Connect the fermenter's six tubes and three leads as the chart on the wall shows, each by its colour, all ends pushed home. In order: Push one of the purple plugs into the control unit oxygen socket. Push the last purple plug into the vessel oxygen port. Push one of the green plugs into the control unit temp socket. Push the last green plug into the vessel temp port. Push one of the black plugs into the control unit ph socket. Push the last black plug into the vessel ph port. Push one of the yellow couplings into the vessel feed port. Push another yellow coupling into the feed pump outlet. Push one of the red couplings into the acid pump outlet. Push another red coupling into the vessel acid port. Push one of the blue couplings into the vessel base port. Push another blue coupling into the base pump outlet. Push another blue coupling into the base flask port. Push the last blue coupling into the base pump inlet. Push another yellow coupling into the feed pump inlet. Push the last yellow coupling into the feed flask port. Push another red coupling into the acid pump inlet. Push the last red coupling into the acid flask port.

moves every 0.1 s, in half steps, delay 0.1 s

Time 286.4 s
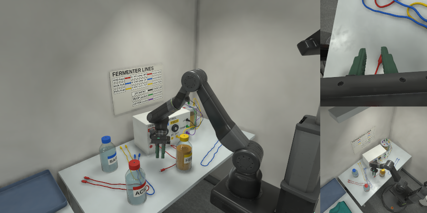C519 R500668499490583445413520545027e545547486

R507510501492486530500
R509514502492488527500
R509520505491490522500
R508526507495492514500
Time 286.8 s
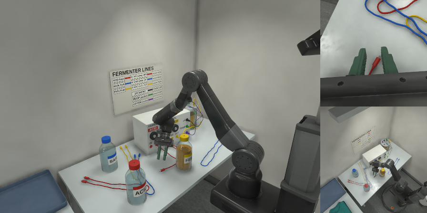C519 R502671500480576438406504535027e546550493

R508528507498496509500
R506522505499498504500
R505514504
R502506501
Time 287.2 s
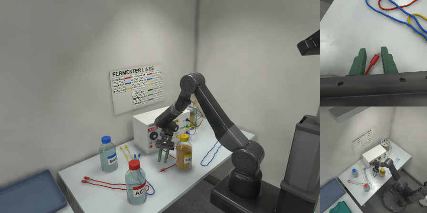C519 R502676502478574437406500533027e544554496

hold
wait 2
R501502498500500500507
R501508498500502500500
R503518497500504500500
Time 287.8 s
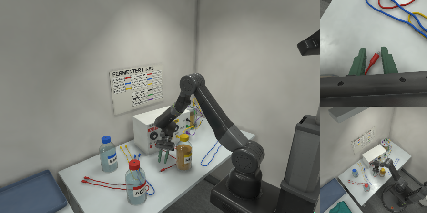C519 R502677502478574437406500533030e544555497

R504524495500504500500
R503530497500504500500
R501532498500506500500
R501530498
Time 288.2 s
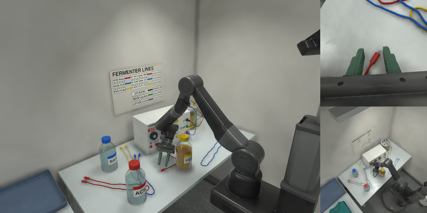C519 R503683501476574438407500536034e542558499

R501526498
R501520498
R501514498
R501508498
